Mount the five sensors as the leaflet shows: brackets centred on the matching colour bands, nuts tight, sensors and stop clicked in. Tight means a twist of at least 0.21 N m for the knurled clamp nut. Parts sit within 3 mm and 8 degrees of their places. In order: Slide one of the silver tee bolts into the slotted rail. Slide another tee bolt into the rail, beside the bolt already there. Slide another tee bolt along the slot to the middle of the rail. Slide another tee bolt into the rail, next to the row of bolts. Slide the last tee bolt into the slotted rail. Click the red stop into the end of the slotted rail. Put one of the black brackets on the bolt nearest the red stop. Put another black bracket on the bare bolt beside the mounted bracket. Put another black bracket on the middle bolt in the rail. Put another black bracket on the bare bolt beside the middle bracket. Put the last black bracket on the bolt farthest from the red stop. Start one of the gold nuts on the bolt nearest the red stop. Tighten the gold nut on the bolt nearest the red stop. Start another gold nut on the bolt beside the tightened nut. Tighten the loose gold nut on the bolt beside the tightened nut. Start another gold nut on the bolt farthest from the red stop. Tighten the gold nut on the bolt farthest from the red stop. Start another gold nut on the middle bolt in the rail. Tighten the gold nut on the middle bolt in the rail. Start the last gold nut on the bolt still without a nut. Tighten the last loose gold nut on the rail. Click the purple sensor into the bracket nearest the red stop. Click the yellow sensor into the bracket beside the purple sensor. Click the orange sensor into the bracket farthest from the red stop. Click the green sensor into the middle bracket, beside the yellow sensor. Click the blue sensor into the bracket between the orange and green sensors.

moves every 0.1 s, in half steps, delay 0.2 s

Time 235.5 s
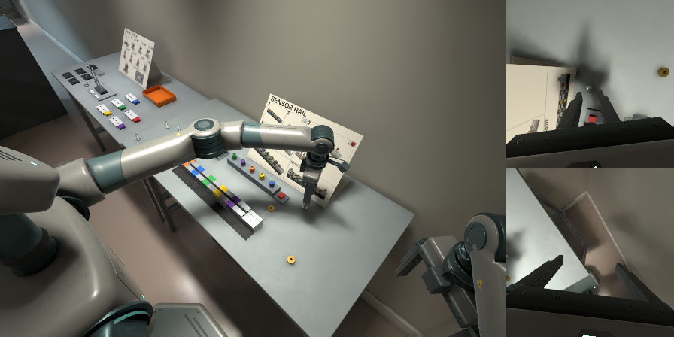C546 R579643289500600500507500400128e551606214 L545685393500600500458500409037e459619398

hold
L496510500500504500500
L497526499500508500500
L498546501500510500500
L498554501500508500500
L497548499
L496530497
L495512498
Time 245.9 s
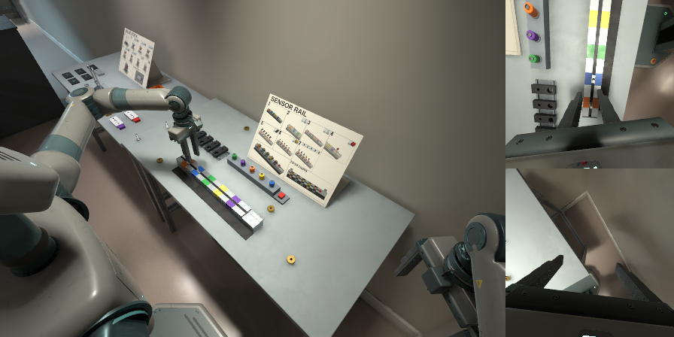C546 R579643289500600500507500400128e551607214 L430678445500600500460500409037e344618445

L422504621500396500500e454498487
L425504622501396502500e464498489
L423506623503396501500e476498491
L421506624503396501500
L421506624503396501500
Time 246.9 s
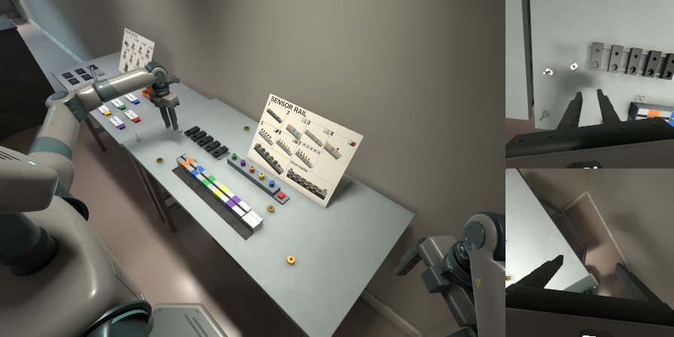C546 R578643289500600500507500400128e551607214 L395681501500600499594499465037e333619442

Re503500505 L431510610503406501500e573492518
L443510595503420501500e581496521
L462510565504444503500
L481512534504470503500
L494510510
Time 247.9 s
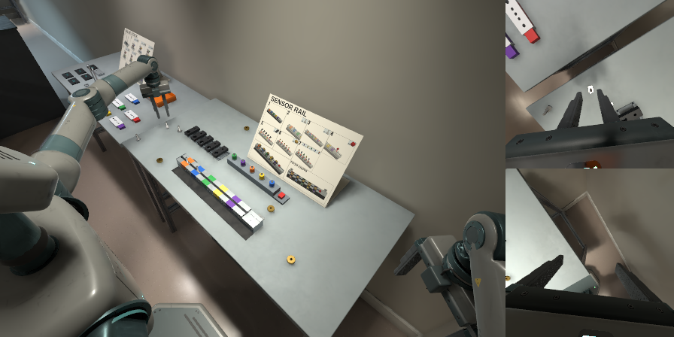C546 R578643289500600500507500400128e551607214 L380685526500600500593500536037e349619446

hold
L501498497
hold
L503498496
hold
L500496496
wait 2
L499506498
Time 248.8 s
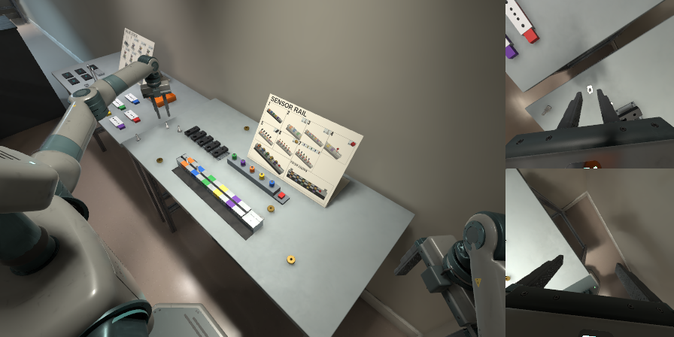C546 R578643289500600500507500400128e551607214 L380685525500600500593500536037e349619446

L499520498500498500500
L499538498
L499552498500498500500
L499552498
L499538498
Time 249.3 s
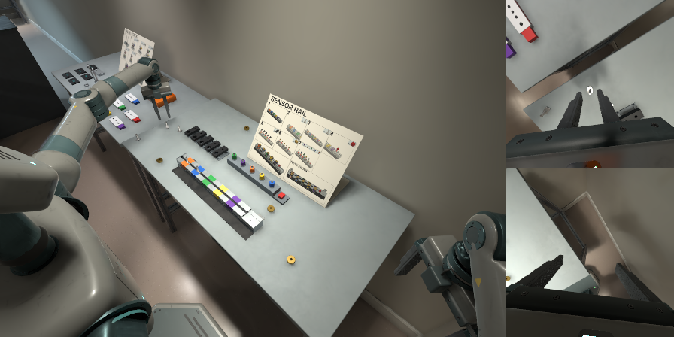C546 R579643289500600500507500400128e551607214 L380689525500600500593500537037e349622446

L499518498
L499506498
hold
hold
L499498498500500500464
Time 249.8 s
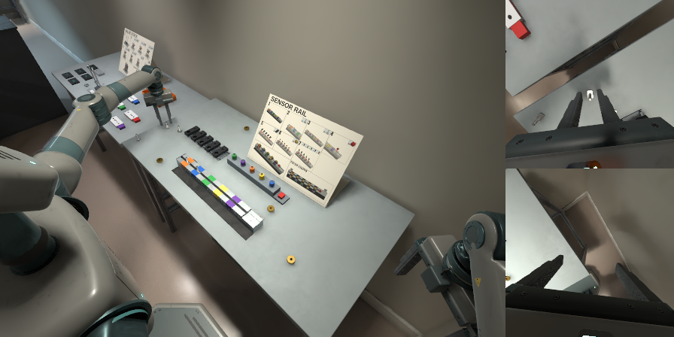C546 R578643289500600500507500400128e551607214 L380696526500600500593500537037e350625446

hold
hold
hold
hold
hold
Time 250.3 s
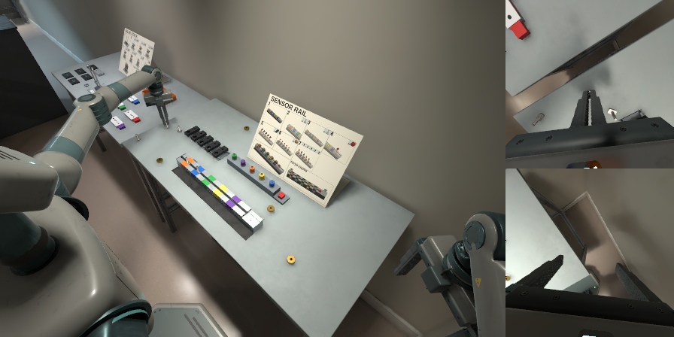C546 R578643289500600500507500400128e551607214 L380696526500600500593500537007e350625446

L498476496
L501452493500502500500
L519428471500514500500
L539422442500528500500
L564436410500544500500e441476488
L579458387499556498500e449486486
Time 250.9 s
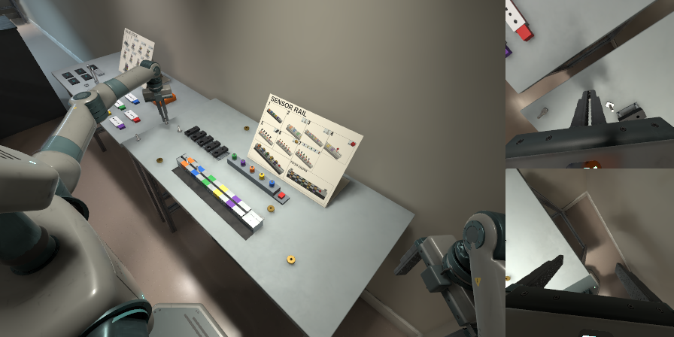C546 R578643289500600500507500400128e551607214 L383686522499600500595500530007e345621445

L588476374497564499500e464492490
L593484369496566500500e481498493
L597484368496568500500e496496497
L598484367497568499500
L598482367497568499500
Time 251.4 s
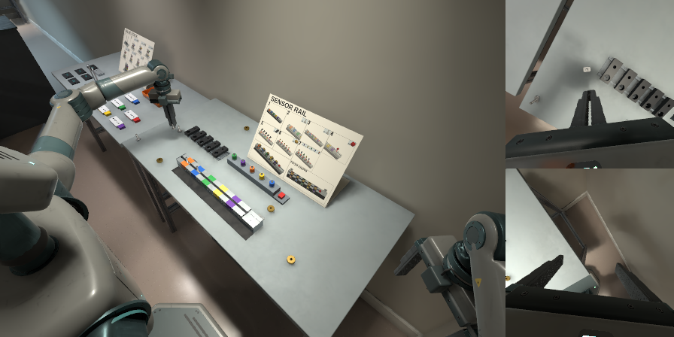C546 R578643289500600500507500400128e551607214 L403680495499600501599501484007e336618443

L598482367497568499500
L599484369496570500500
Re502502504 L598484370497570499500e561492516
L597484368497568499500e569492516
L597482368498568501500e580486515
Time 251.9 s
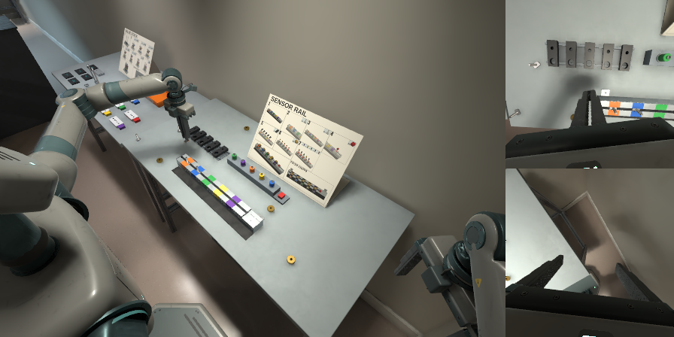C546 R579643289500600500507500400128e551607215 L425676467500600501577501436007e343618445

L597484368498568501500
L597484368498568501500
L596482370497568499500
L596480370497568499500
L596482370497568499500
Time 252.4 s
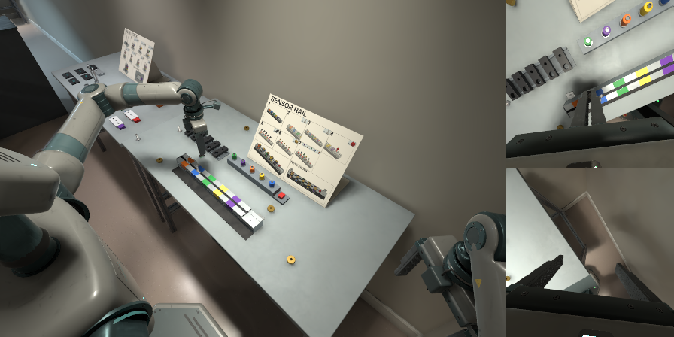C546 R579643289500600500507500400128e551607215 L447673437500600501533501406007e363615447

L597482372499568498500e632486488
Re502494504 L597482372500568500500e641486480
L596482370500568500500e641482471
L594482367497568499500
L592486368497566499500
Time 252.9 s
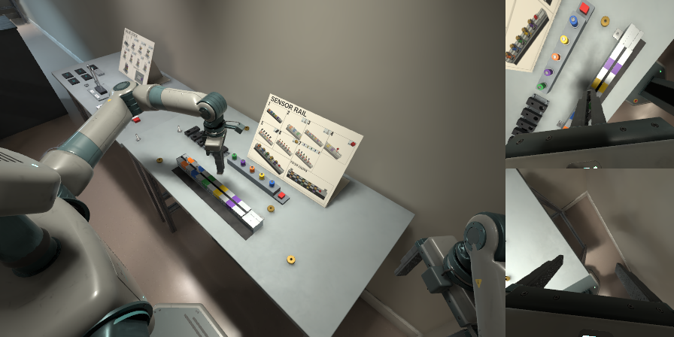C546 R579643289500600500507500400128e551607215 L469669408499600501480501402007e393612444

L594484371499566498500
L589490376499564498500
L574518399499554498500
L550552428499538498500
L524578462499520498500
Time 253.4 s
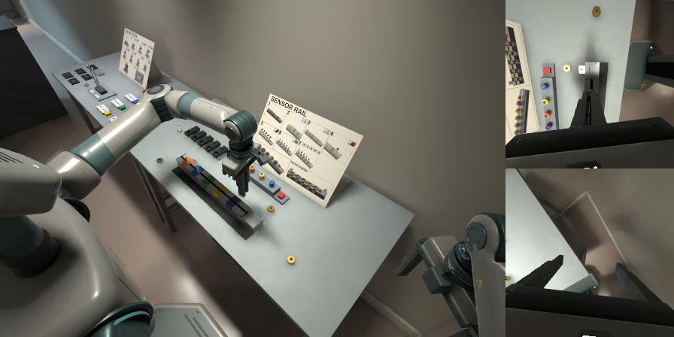C546 R579643289500600500507500400128e551607215 L490667380499600500436500423007e424611432

L508582485499508498500e514548493
L498564496
L497540499
hold
L497504499
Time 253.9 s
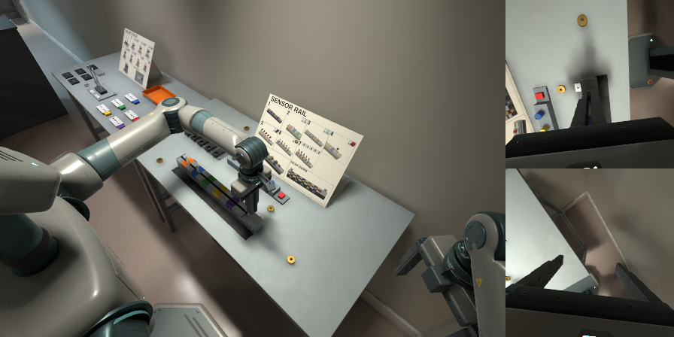C546 R579643289500600500507500400128e551607215 L494683375500600500429500430007e428620429

hold
hold
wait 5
L496498502
L495498503
hold
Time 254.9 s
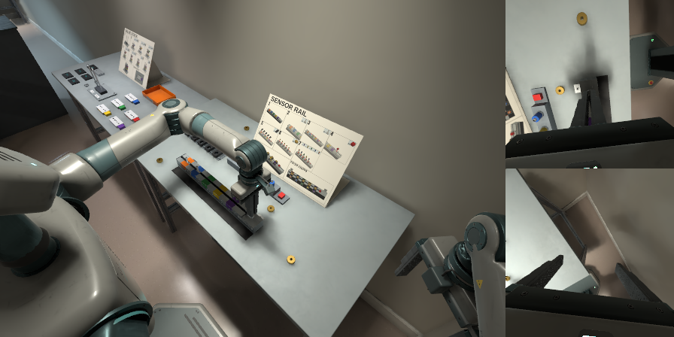C546 R579643289500600500507500400128e551607215 L494683375500600500429500430007e428620429

hold
hold
L496506502
L495514504
L494520505
L493518503
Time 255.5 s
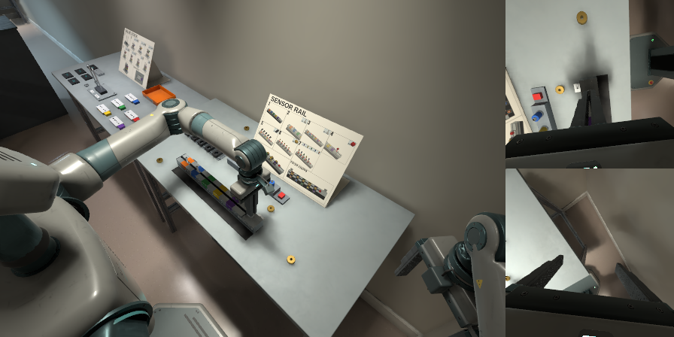C546 R579643289500600500507500400128e551607215 L493684376500600500429500430007e428621430

L495514503
L496508502
hold
hold
hold
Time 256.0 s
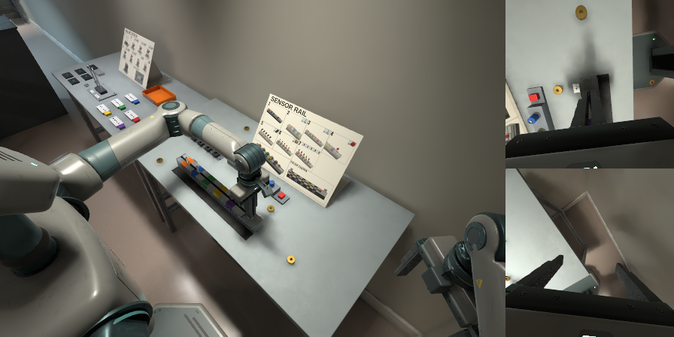C546 R579643289500600500507500400128e551607215 L493687376500600500429500430007e427623430

L488502508
L481500516
L474500524
L470500530
L464500532
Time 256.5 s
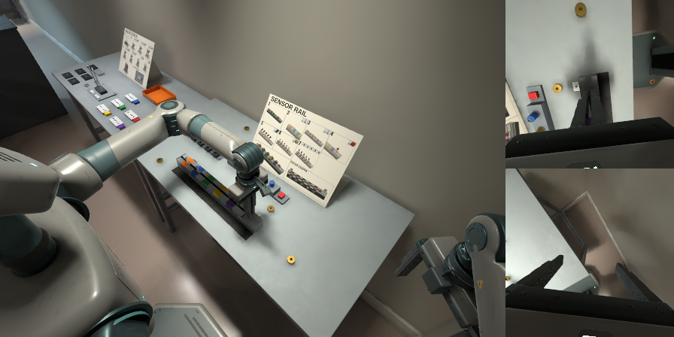C546 R579643289500600500507500400128e551607215 L490687378500600500429500430007e424623432

L455500541
L440500560
L421498580
L407498593e385498546
L400498598e374496542
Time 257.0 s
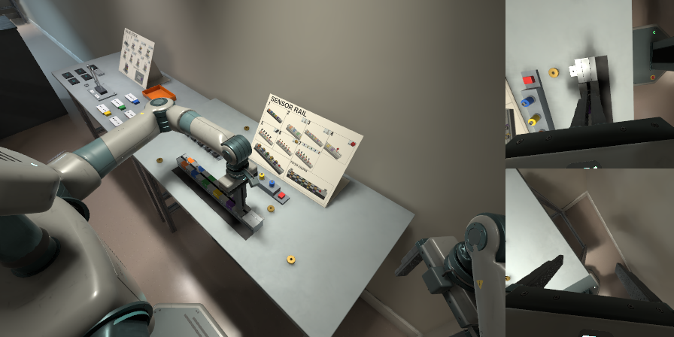C546 R579643289500600500507500400128e551607215 L480687390500600500429500430007e410624439

L400498598e371494537
Re503500505 L401498595e372496530
L409500588e379500520
L420498578e397498511
L442500554
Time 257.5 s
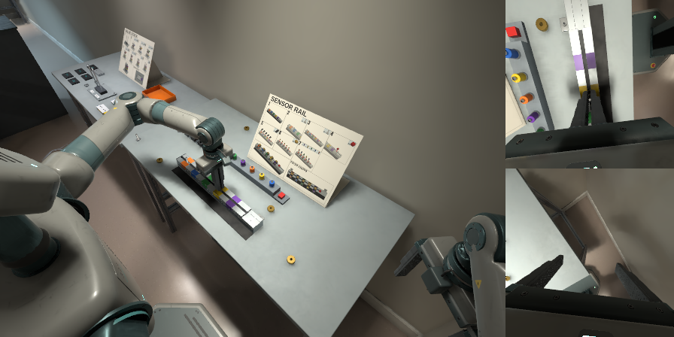C546 R579643289500600500507500400128e551607214 L458687411500600500429500430007e381623447

L466498532
L485498514
L494496505
L498494501
hold
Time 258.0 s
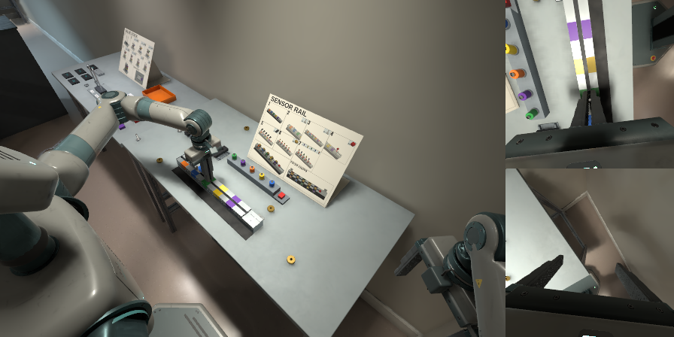C546 R579643289500600500507500400128e551606214 L451687419500600500429500430007e371622448

L497494499
hold
hold
L497498499
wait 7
L497498499500500500518
hold
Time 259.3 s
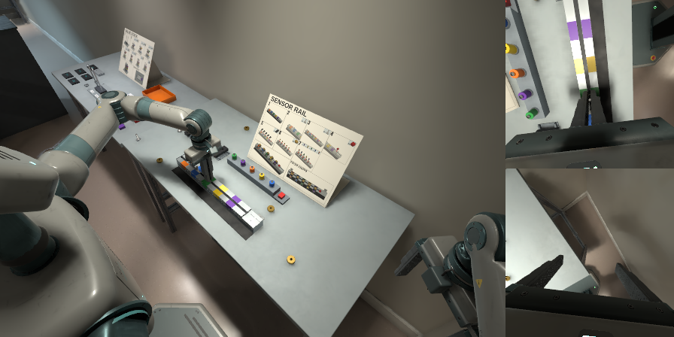C546 R579643289500600500507500400128e551606214 L451687419500600500429500430007e371622448

hold
hold
L498494501
L497474499
L493452508500498500512
L477444540500492500500
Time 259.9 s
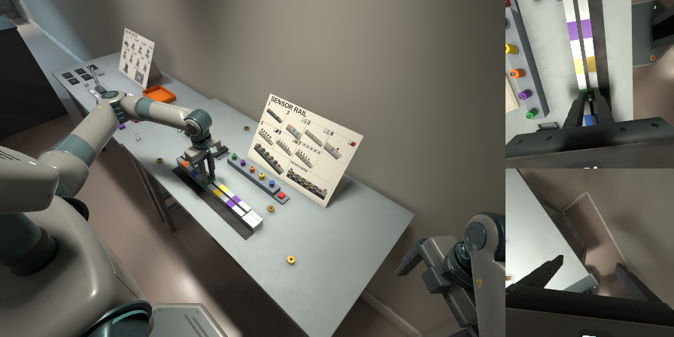C546 R579643289500600500507500400128e551606214 L451687419500600500429500430025e371622448

L457450578500484500500
L437474614500478500500
L426492633499474498500
L421506642500472500500e414504492
L422508643502470499500e426502489
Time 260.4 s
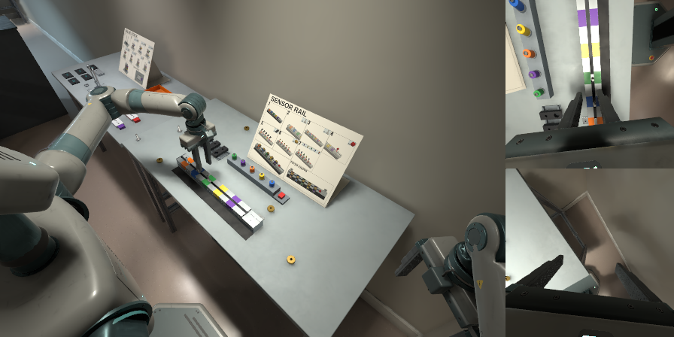C546 R579643289500600500507500400128e551606214 L443677434500600500436500423037e357619447

L424510642503470501500e440500491
L424508642502472499500e451500490
L423508641503472501500
L423506641503472501500
L423508641503470501500
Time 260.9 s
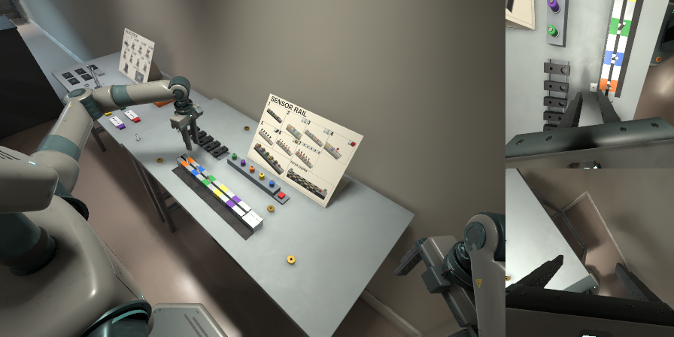C546 R579643289500600500507500400128e551606214 L426679466500600499455499411037e343619445

L424508642503470501500
L424508642503472501500
L428506638503472501500e533496509
L435508624504474500500e545496510
L447510603504480500500e550498512
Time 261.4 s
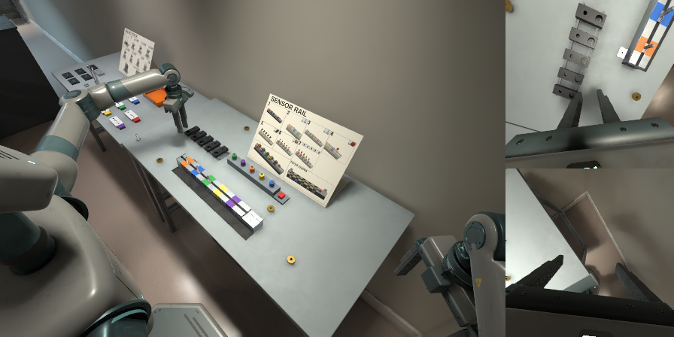C546 R579643289500600500507500400128e551606214 L409681498500600498476498403037e344620445

L466514565504488500500
L485516529
L497512508
L500504500
hold
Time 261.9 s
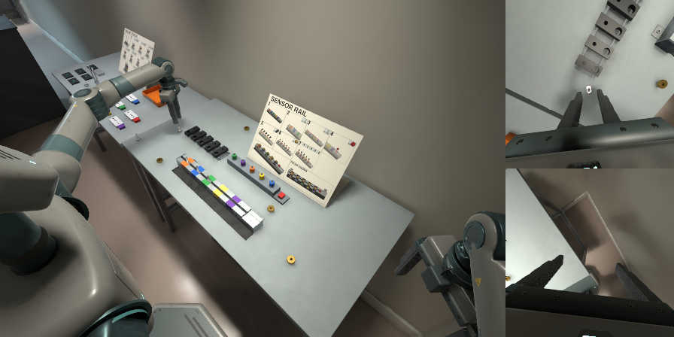C546 R579643289500600500507500400128e551606214 L400684515501600499488499401037e349620446

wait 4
L501498497
hold
hold
L500498496
hold
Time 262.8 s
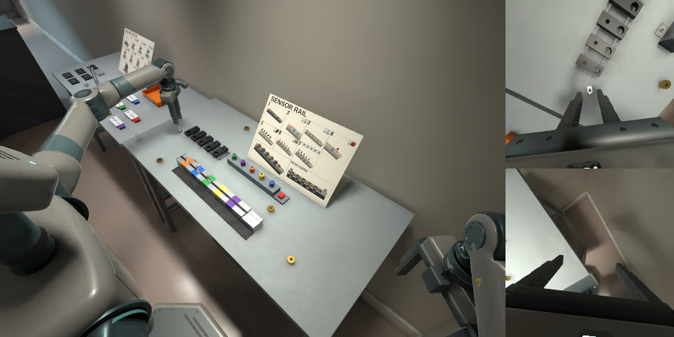C546 R579643289500600500507500400128e551606214 L400685515500600500488500401037e349620446

hold
L499500498
L500512500
L500526500
L500544500
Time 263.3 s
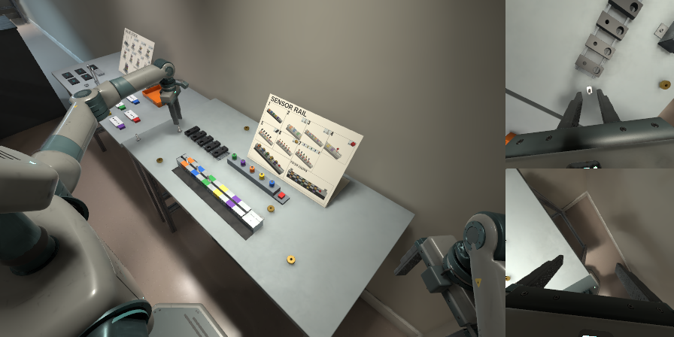C546 R578643289500600500507500400128e551606214 L401686515500600500488500401037e349620446

L499554498
L499548498
L499530498500500500500
L499512498
hold
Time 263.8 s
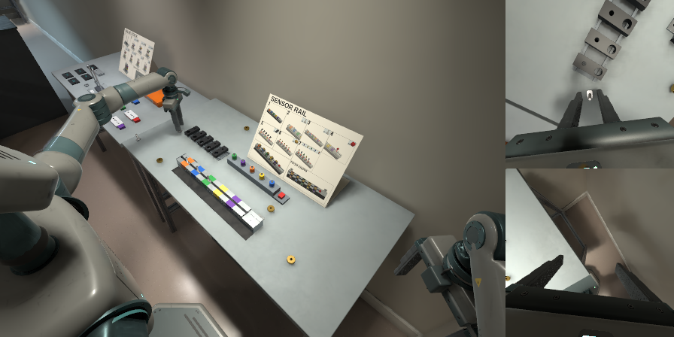C546 R578643289500600500507500400128e551606214 L401696515500600500488500401037e350625446

hold
L499498498500500500464
hold
hold
hold
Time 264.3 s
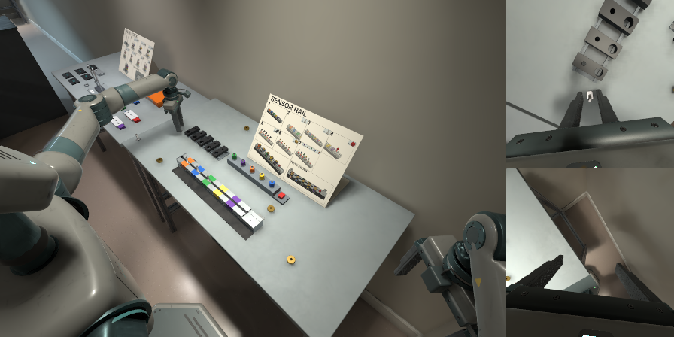C546 R578643289500600500507500400128e551606214 L401696515500600500488500401007e350625446

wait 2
L499478498
L501456493
L518436467500504500500
L538430435500508500500e479472497
L562444402500514500500e476478496
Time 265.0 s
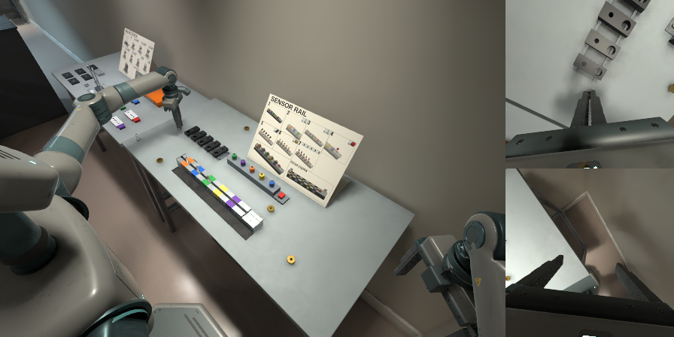C546 R579643289500600500507500400128e551606214 L402690514500600500487500401007e349623446

L576460380498516501500e483482497
L584476369498518501500
L586480368497518499500
L586482368497518499500
L585482367497518499500
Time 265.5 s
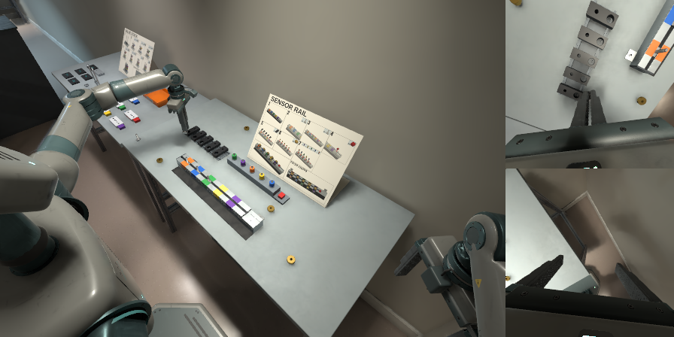C546 R579643289500600500507500400128e551607214 L418682489500600502475501403007e345619445

L582482366497518499500e545496510
L583480368496518500500e553494508
L584480369497518499500e564490509
L586480368497518499500e578494510
L586482368498518501500e586494508
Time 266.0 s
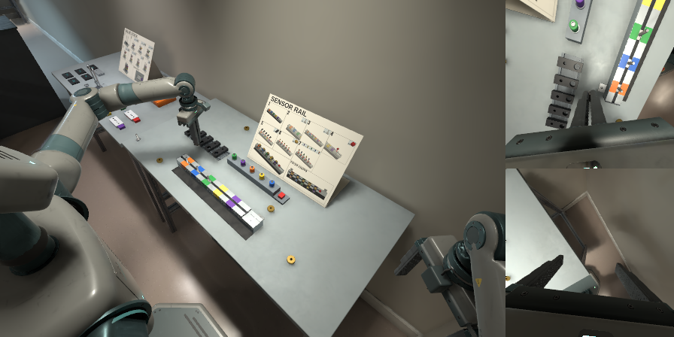C546 R579643289500600500507500400128e551606214 L437678460500600501462501407007e353618447

Re502500504 L585482371498518501500e596492506
L583484372498516501500e605490501
L582484370497516499500e605490497
L584482369497518499500
L582482370499518498500
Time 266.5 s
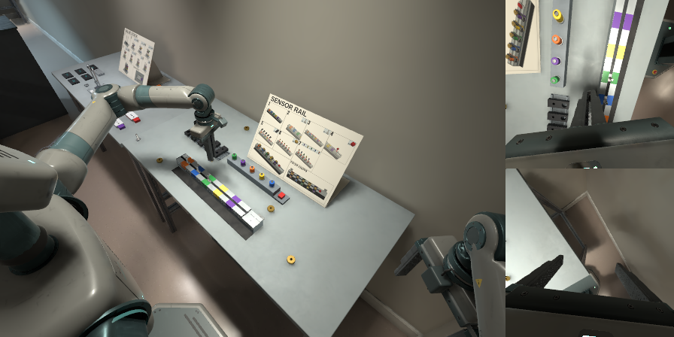C546 R579643289500600500507500400128e551606214 L457674431499600501450500413007e374616447

L584480369499518498500
L584482369499518498500
L584482369498518501500e635482458
Re502500504 L582482370498518501500
L581484373499518498500
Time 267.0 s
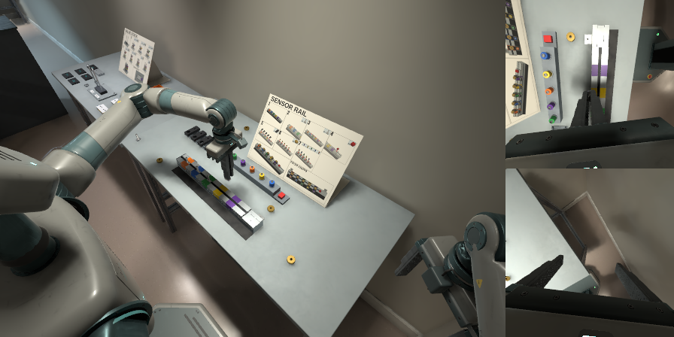C546 R579643289500600500507500400128e551607214 L476670402500600500439500421007e402613442

L579490378499516498500
L561520400499514498500
L544550428499510498500
L521572461
L507576486
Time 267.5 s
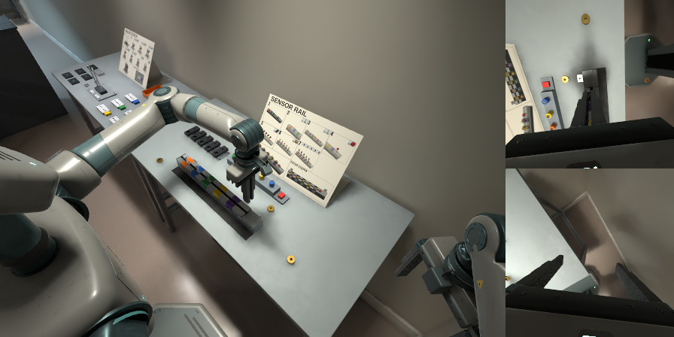C546 R579643288500600500507500400128e551607214 L493672377499600500430500429007e427612430

L496558497
L496534500
L496514502
hold
hold
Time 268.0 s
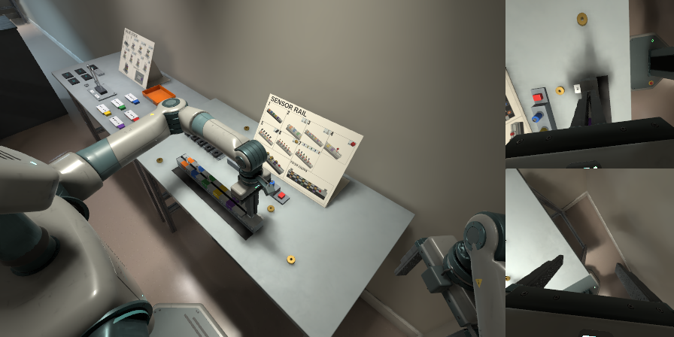C546 R579643289500600500507500400128e551607214 L494684375500600500429500430007e428620429

hold
L497498499
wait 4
L495498503
hold
hold
hold
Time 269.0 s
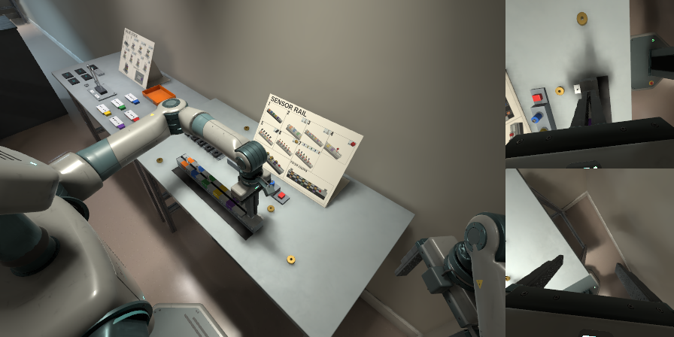C546 R579643289500600500507500400128e551607214 L494684375500600500429500430007e428620430

hold
L495504503
L494510505
L492514506
L493514503
L495512503
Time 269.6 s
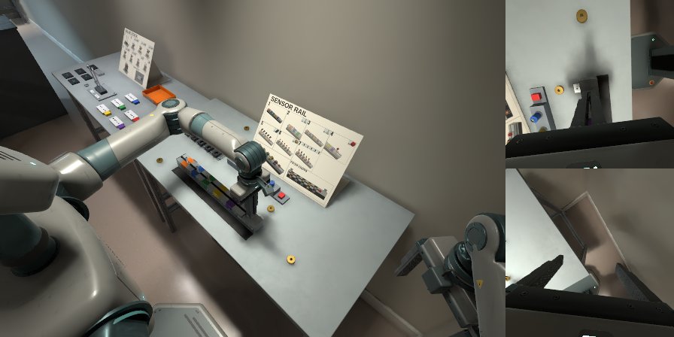C546 R579643289500600500507500400128e551607214 L493686376500600500429500430007e427621430

L496508500
L497504499
hold
hold
L492500506
L485498514
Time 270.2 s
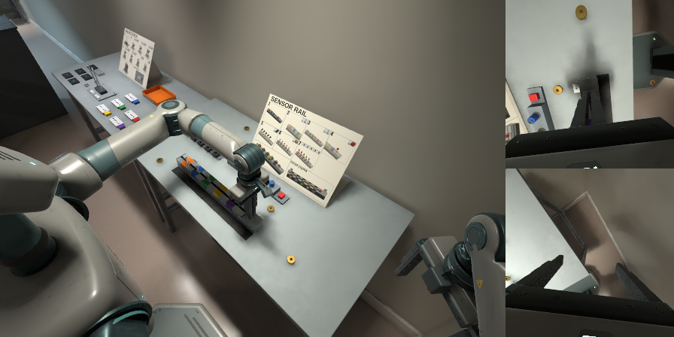C546 R579643289500600500507500400128e551607214 L492687376500600500429500430007e427622430

L477498522
L473498526
L469498528
L464498532
L450498548
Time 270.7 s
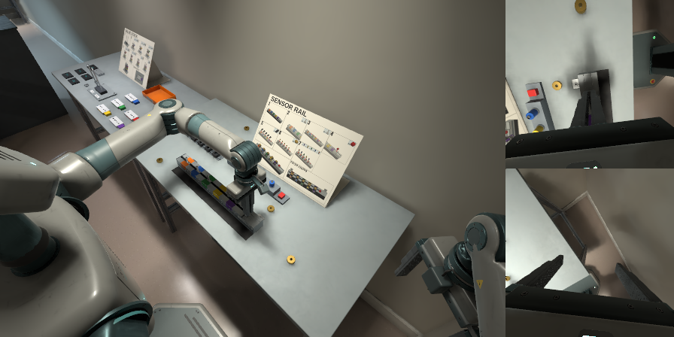C546 R579643289500600500507500400128e551607214 L489687380500600500429500430007e421622434

L433498565
L419498581
L412498586e393496540
L418498579e400496532
L430500567e412496524
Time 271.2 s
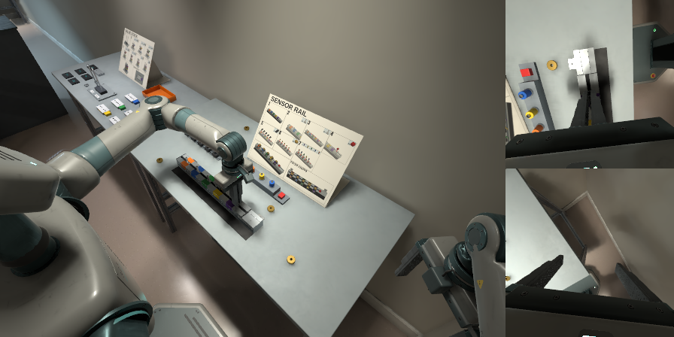C546 R579643289500600500507500400128e551607214 L476687393501600500429500430007e402623442

L453500545
L473500526
L487498510
L493496503
L496494502
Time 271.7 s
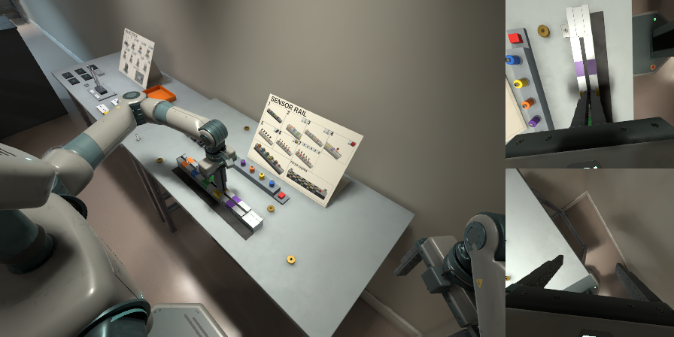C546 R579643289500600500507500400128e551606214 L464687405500600500429500430007e389622445

L498494501
hold
hold
hold
L497498499
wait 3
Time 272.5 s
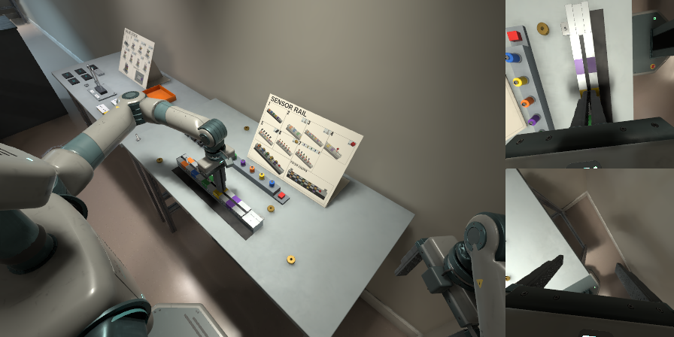C546 R579643289500600500507500400128e551606214 L464687405500600500429500430007e389622446

L497498499500500500518
hold
hold
hold
L496490502
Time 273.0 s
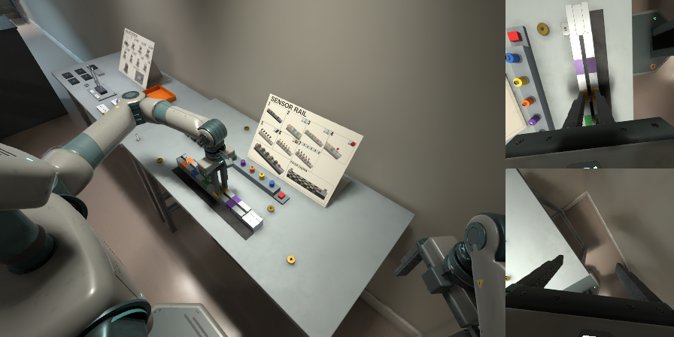C546 R579643289500600500507500400128e551606214 L464687405500600500429500430025e389622445

L496470500
L486448509500496500512
L460438532500482500500
L429444560500466500500
L400468583500450500500
L384492595500444500500
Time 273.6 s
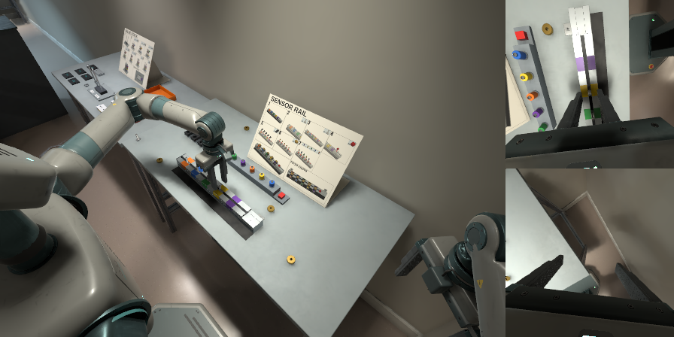C546 R579643289500600500507500400128e551606214 L460678409500600500434500425037e382617447

L377504600500440500500e350500496
L378506602500438500500
L377504600500438500500
L376506599501438502500
L376506599501438502500
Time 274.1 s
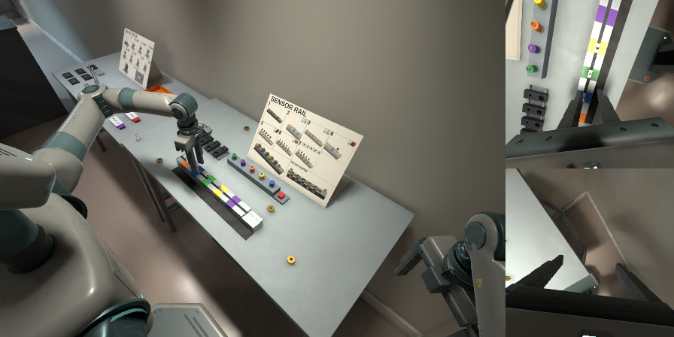C546 R579643289500600500507500400128e551606214 L435677430501600500473500404037e348617446

L377506600501438502500
L377508600501440502500
L377508600501440502500
L377506600500440500500
L377506600502438499500
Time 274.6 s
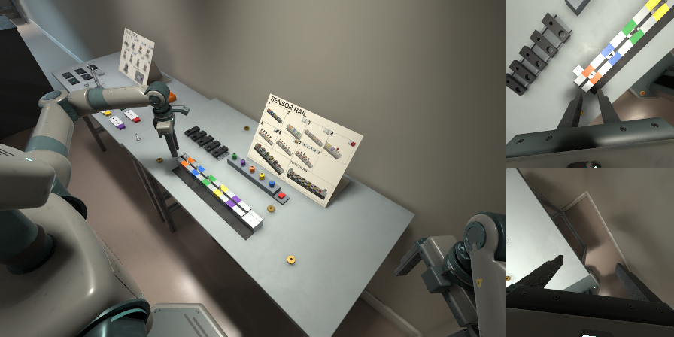C546 R579643289500600500507500400128e551606214 L407679453500600500521500402037e322618437

L377506600503438501500
L377506600503438501500
L376506599501440502500
L376506599501440502500
L379506600501440502500
